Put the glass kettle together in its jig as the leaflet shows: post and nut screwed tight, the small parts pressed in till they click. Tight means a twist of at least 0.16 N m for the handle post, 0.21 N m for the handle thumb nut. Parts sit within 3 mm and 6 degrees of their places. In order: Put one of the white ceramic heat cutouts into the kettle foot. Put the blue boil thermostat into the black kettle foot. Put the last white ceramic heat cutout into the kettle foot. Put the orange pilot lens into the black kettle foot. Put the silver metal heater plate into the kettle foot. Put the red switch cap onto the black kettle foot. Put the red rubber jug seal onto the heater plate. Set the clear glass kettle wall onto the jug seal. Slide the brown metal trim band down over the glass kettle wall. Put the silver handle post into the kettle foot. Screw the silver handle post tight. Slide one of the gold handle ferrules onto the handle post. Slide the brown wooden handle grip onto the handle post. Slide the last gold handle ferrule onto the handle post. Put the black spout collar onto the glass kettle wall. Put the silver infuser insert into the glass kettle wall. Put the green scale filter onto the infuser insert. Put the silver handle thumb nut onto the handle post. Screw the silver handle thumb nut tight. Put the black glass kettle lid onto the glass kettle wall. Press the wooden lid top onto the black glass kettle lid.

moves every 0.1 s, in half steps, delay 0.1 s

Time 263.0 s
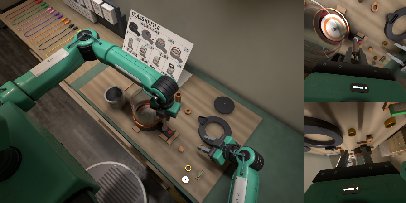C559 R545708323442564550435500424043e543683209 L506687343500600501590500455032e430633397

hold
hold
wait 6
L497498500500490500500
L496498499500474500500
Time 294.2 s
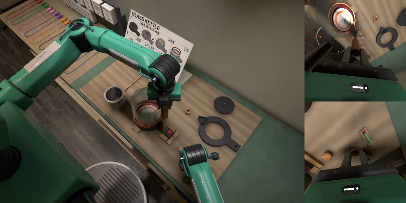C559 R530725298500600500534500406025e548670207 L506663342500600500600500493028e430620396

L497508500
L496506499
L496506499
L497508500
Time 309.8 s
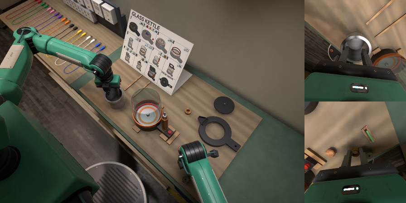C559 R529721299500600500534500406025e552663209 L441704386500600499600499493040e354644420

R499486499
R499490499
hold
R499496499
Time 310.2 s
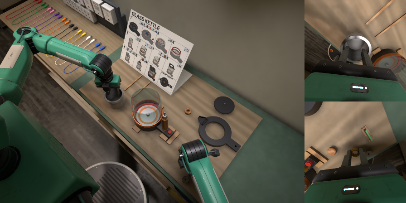C559 R529718299500600500534500406025e552662209 L441704386500600499600499493040e354644420

hold
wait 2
R496494502
R496490504
R495482509
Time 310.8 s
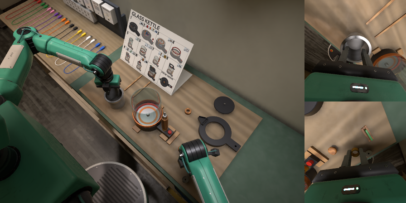C559 R529717300500600500534500406025e552662209 L441704386500600499600499493040e354644420

R492472512
R488462519
R485458522
R484452526
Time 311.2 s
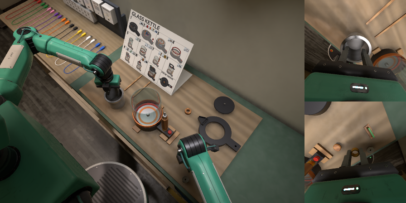C559 R527710303500600500534500406025e553663214 L441704386500600499600500493040e354644420

R482450527
R484448529
R485448530
R485450530e514480552
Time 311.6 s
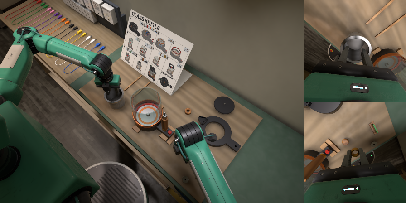C559 R524700310500600500534500406025e556663224 L441704386500600499600500493040e354644420

R485452527e515466548
R487450526e515460545
R487450526e513458542 Le503494500
R487450526e511454541
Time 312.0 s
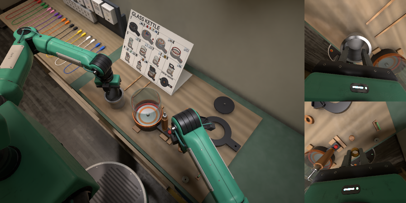C559 R521690316500600500534500406025e559655233 L441704386500600499600500493040e354644420

R488450524e510452539
R485456527e508456541
R481458532e504458548
R478464535e501468551
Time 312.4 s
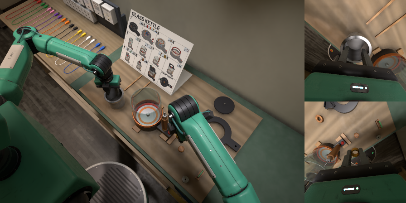C559 R518680322500600500534500406025e561645242 L441704386500600499600500493040e354643420

R478470535e499468551
R477476536e499466548
R474478539e494472555
R473482540e494482553
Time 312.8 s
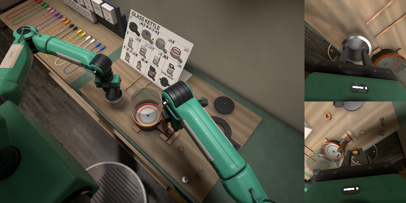C559 R513675330500600500534500406025e560638253 L441704386500600499600500493040e354643420

R474484539e493476548
R477488533e493470543
R477494528e493478537
R481498523
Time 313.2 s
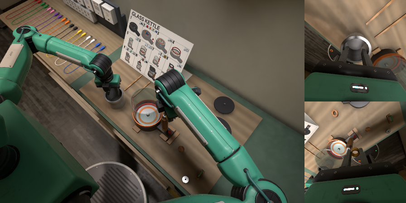C559 R508673338500600500534500406025e559633262 L441705386500600499600500493040e354643420

R486498520
R489502514
R490502513
R492502509
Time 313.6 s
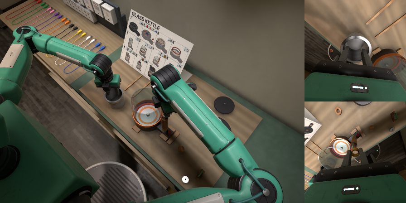C559 R506673342500600500534500406025e558633266 L441704386501600499600499493040e354643420

R494500503
R497500500
hold
hold
hold
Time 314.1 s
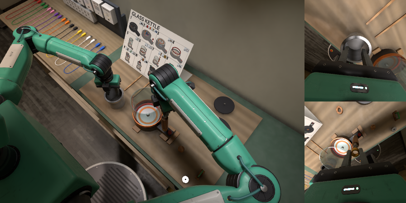C559 R505674343500600500534500406025e557633267 L441704386501600499600499493040e354643420

hold
hold
R498498496
hold
hold
R500498497
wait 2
R499500499
R500504500
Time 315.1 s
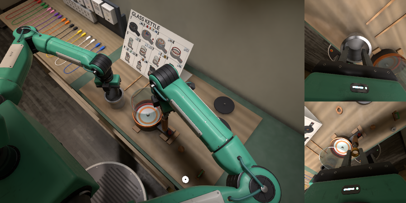C559 R505674343500600500534500406025e557633267 L441704386501600499600499493040e354643420

R501506499
R501506499
R500506497
R499506499
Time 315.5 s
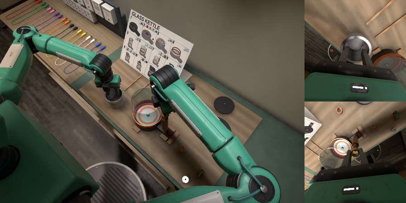C559 R505675343500600500534500406025e558634267 L441704386501600499600499493040e354643420

R499506499
R500508497
R500508497
R500508497
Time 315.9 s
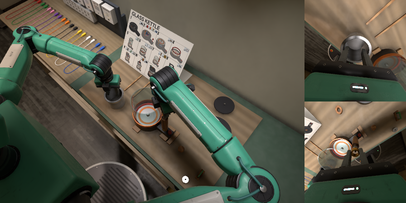C559 R506677343500600500534500406025e558635267 L441704386501600499600499493040e354643420

R499508499
R500506497
R498506496
R497508497
